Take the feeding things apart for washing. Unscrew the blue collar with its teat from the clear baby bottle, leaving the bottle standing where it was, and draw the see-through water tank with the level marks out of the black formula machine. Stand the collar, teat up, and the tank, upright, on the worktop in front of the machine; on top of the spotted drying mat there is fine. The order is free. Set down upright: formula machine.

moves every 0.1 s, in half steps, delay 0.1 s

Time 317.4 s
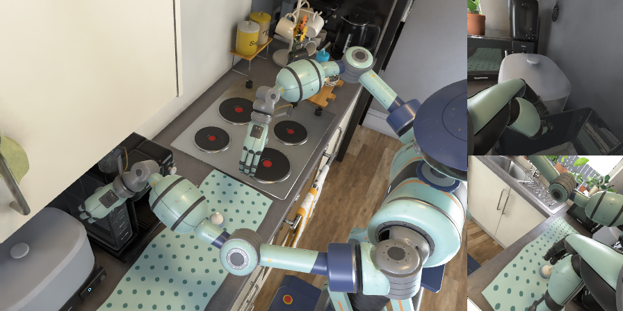C546 R536721458499600500467499406083t515498624i521596626m504596626r487596622e617658512 L417715403444576532549499587000t515459624i521448625m506447625r487448623e527701364

L533438479524500489500e493460497
L547458472516500494500
L559480464508500497500
L568494457i499521489
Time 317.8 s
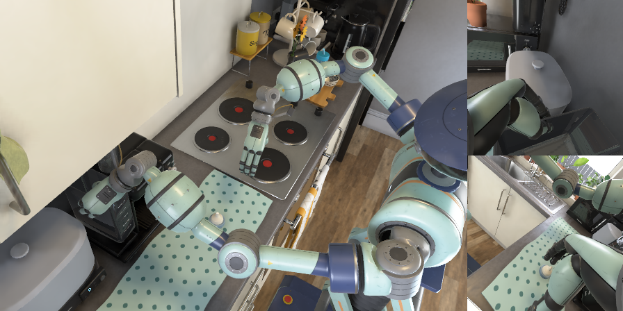C546 R536721458499600500467499406083t515498624i521596626m504596626r487596622e617658512 L422705399450575543548483586000t515460624i521448624m507447625r488447622e525699359

L575494456
L583494453e511544455
L583494453
L581496452
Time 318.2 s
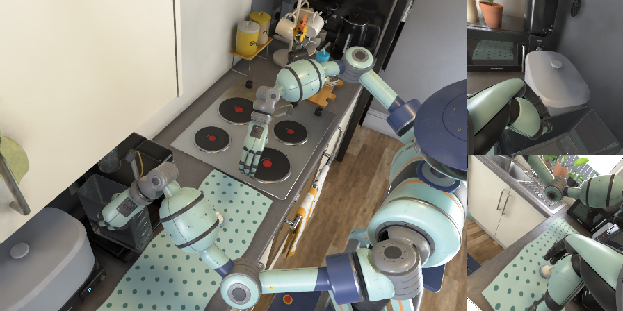C546 R536721458499600500467499406083t515498624i521596626m504596626r487596622e617658512 L437705391450575544548482586000t515459624i520448625m507447625r488447622e528712346

L581496454e517530460
L581498452
L583498453
L585500454
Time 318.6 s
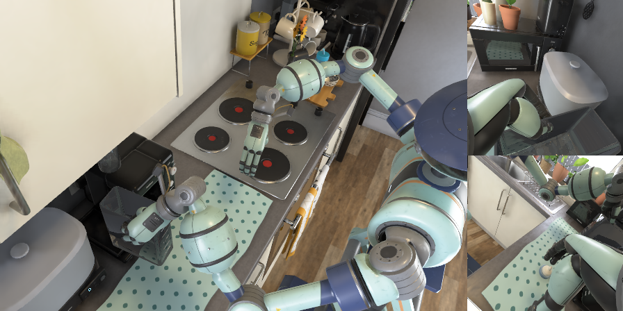C546 R536721458499600500467499406083t515498624i521596626m504596626r487596622e617658512 L453705381450575544548482586000t515460624i520448625m507447625r488447622e532720334

L581498452e516504437
L572504454e513474408
L558522462t508458474i499521489e520484424
L540542473
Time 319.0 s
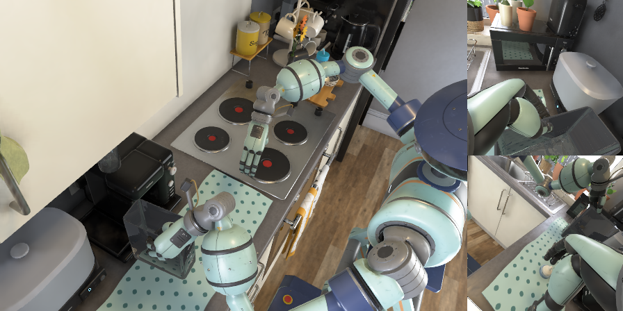C546 R536721458499600500467499406083t515498624i521596626m504596626r487596622e617658512 L470707372450575544548482586000t515460624i520448625m507447625r488447622e537721317

L521554487e523526482
L509552495
L503538497
L504524495
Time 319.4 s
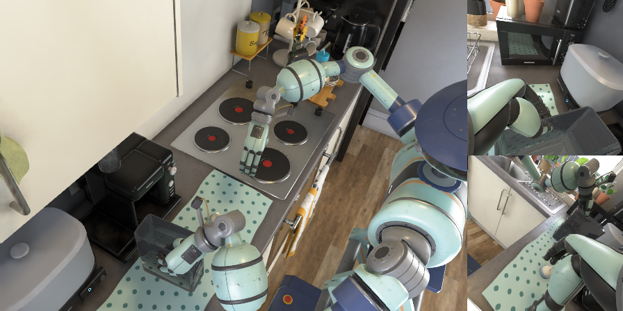C546 R536721458499600500467499406083t515498624i521596626m504596626r487596622e617658512 L474718369450575544548482586000t515460624i521448625m507447625r488447622e543725308

L507516494
L506510496
L505502498t508458474i498520490r501509495
hold
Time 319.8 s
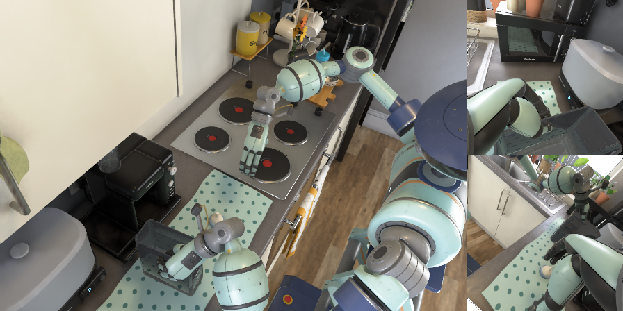C546 R536721458499600500467499406083t515498624i521596626m504596626r487596622e617658512 L474723369450575544548482586000t516460624i521448625m507447625r488447622e545727307

hold
hold
L503496497500500500500
hold
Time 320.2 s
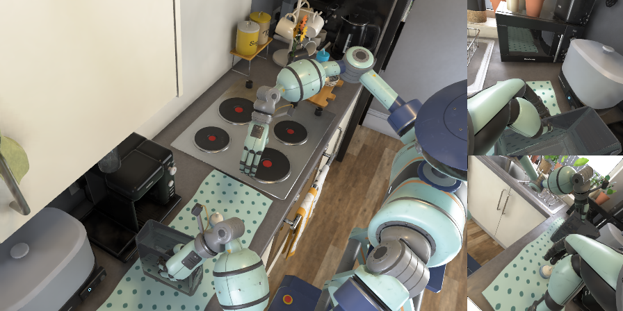C546 R536721458499600500467499406083t515498624i521596626m504596626r487596622e617658512 L474723369450575544548482586000t516460624i521448625m507447625r487447622e546727307

L503496497
hold
L505494498500500500500
hold
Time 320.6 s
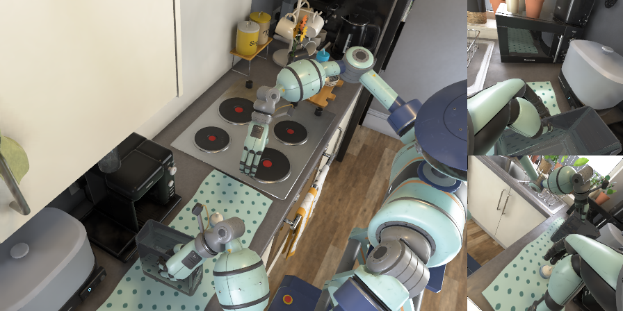C546 R536721458499600500467499406083t515498624i521596626m504596626r487596622e617658512 L474723369450575543548483586000t516459624i521448625m507447625r487447622e545727307

hold
hold
L505494498500500500500
hold
